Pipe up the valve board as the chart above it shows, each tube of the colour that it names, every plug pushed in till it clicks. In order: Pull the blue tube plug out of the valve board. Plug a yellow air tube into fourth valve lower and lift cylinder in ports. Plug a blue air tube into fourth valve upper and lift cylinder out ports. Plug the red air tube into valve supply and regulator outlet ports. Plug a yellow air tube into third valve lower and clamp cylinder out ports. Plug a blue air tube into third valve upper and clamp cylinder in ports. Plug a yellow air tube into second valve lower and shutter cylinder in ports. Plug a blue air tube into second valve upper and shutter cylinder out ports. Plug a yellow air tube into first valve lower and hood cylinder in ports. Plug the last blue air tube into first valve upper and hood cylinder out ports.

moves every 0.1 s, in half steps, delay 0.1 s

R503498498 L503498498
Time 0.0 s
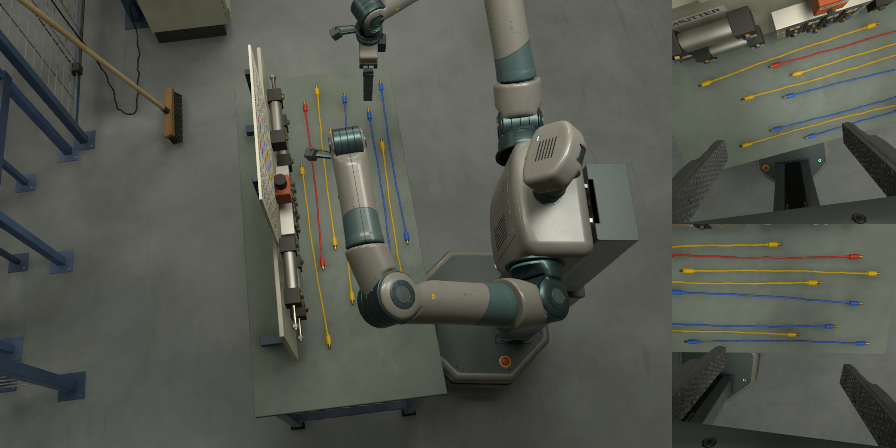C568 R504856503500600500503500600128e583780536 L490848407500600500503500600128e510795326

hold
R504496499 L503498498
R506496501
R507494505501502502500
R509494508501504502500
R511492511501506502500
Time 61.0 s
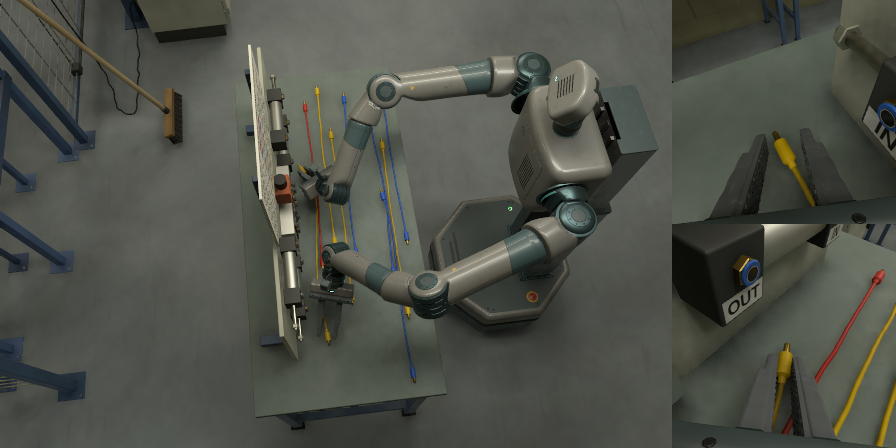C568 R449966489455564563581501558015e518878508 L469963343486564425402500519037e541878352

R516454498 L503516500
hold
R506488501
L501498502500500500464
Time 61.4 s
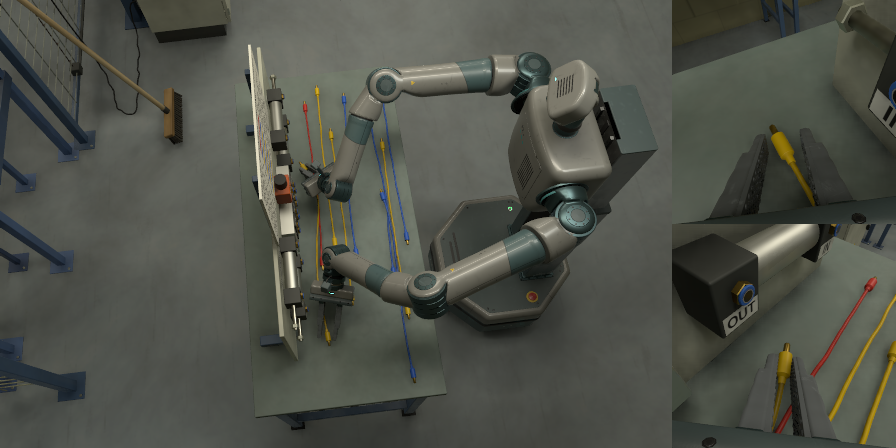C568 R451960488455564562581501558015e518874510 L469966343485564425402500519037e541880352

hold
hold
hold
hold
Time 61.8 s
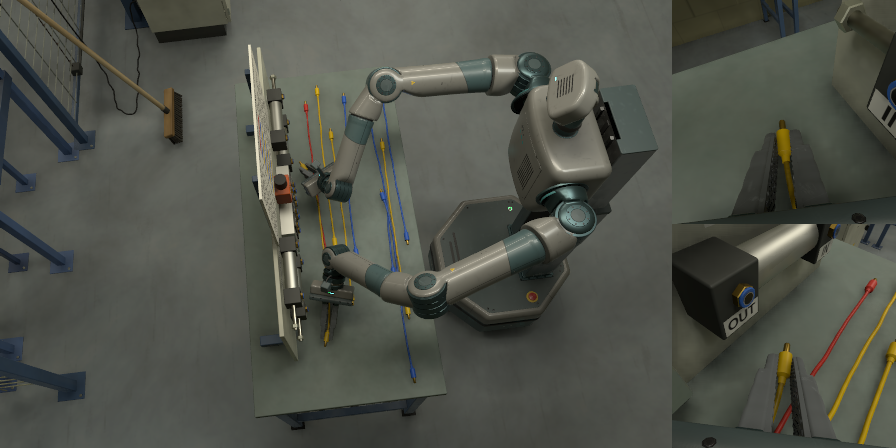C568 R450960488455564562581501558015e518874510 L469966343485564425402500519014e541880352

hold
hold
hold
hold
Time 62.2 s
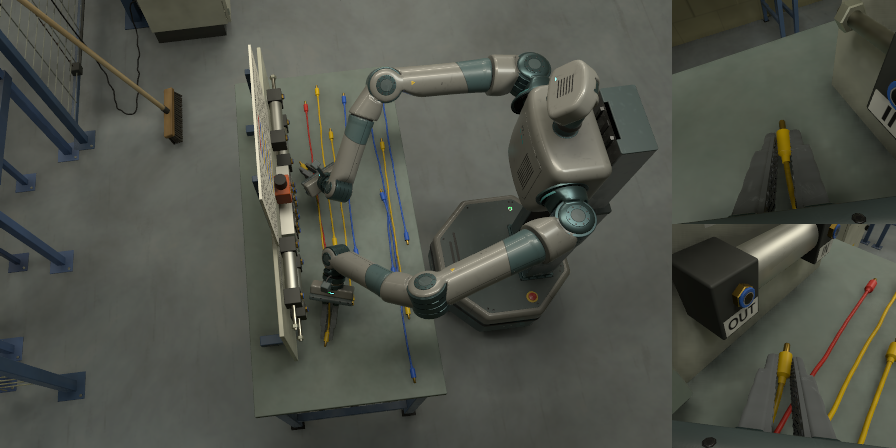C568 R450960488455564562581501558015e518874510 L469966343485564425402500519014e541880352

R520478500500494500500 L515466506500506500500
R536458497500488500500 L528434513500514500500
R549438497500484500500 L535408521498520501500
R551430500500482500500 L538402532500522500500
R546428507502478499500 L533404548500526500500
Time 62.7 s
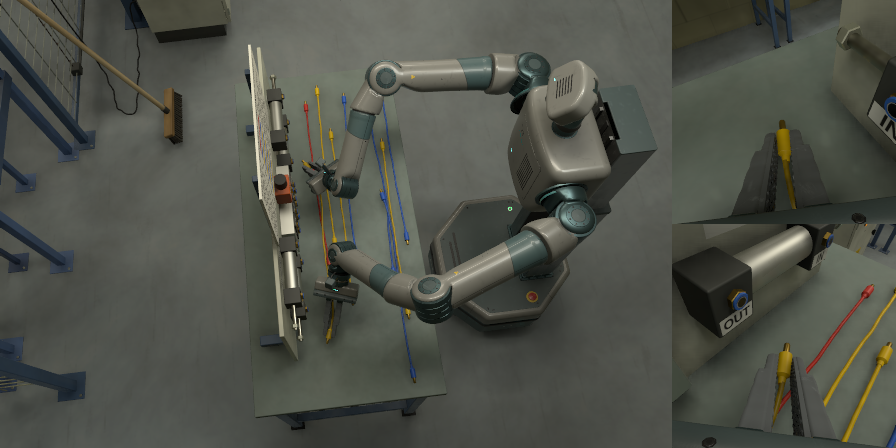C568 R454955487451564560578501563015e518868514 L472958344480564426403500525014e543873347

R538428519500476497500 L526408569500530500500
R532424528500472497500 L522412587499534498500
R529420533499470498500 L520414599499536498500
R528418536500470500500 L520416606499538498500e502438519
